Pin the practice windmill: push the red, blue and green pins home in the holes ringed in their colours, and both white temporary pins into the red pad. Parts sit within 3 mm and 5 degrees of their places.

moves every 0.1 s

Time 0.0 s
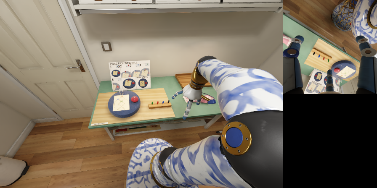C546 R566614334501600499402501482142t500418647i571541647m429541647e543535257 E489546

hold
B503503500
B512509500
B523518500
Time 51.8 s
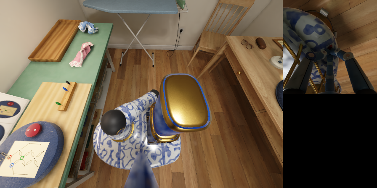C563 R478783324499600501584501554001t500492647i508505647m493505647e525655322 E408563

Rt500503498i495497497m505497497
Rt500504497i491495496m508494496
hold
Ri493495497
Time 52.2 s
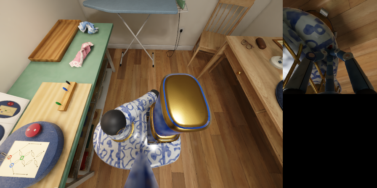C563 R478783324499600501584501554000t500492647i506504647m494504647e525655322 E408563

hold
hold
hold
hold
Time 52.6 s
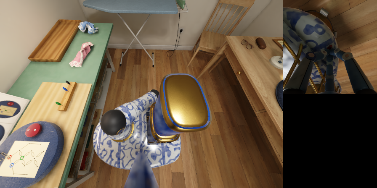C563 R478783324499600501584501554000t500492647i506503647m494503647e525655322 E408563

hold
hold
hold
hold
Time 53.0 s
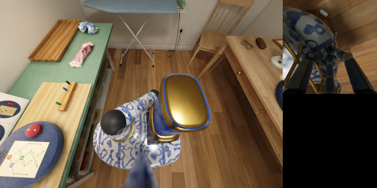C563 R478783324499600501584501554000t500492647i506503647m494503647e525655322 E408563

R500500500
hold
R500499500
hold
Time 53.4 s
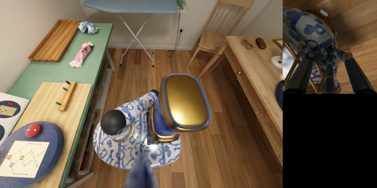C563 R478783324499600501584501554000t500492647i506503647m494503647e525655322 E408563

R500499500
R500499500
R500499500
R500499500
R500499500
R500498500
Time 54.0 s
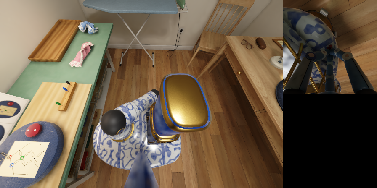C563 R478782324499600501584501554000t500492647i506503647m494503647e525654322 E408563

hold
R499499500
R499499500
R500498500
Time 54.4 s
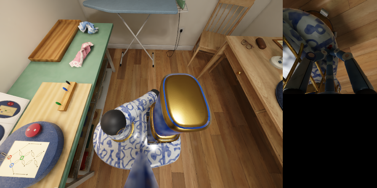C563 R478782324499600501584501554000t500492647i506503647m494503647e525654322 E408563

R500497500
hold
R500498500
R500497500
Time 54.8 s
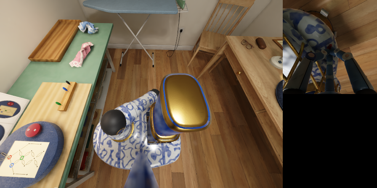C563 R478781324499600501584501554000t500492647i506503647m494503647e526653323 E408563

Rt500499499i499500498m501500498
Rt500488500i510506500m490506500
Rt500481500i517510500m483510500
Ri516510500m484510500
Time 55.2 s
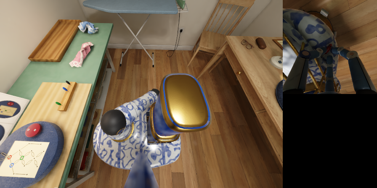C563 R478780324499600501584501554025t500477647i517509647m483509646e526653323 E408563

Rt500491500m490506500
hold
hold
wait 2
Rt500497501i503501501m497502501
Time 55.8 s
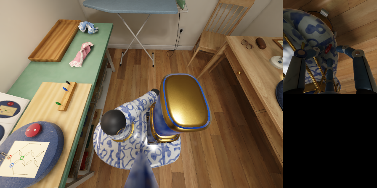C563 R478780324499600501584501554039t500472647i524514646m476514646e526653323 E408563

Rt500484504i514508504m486508504
Rt500466504i530517504m470517504
Rt500458500i536521501m461523500
Rt500467496i533519496m467519496
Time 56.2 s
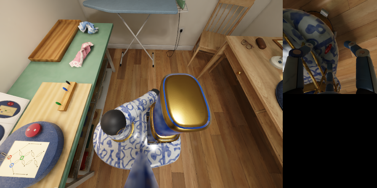C563 R478780324499600501584501554104t500439651i551529651m448530651e526653323 E408563

Rt500481496
Rt500489497
hold
hold
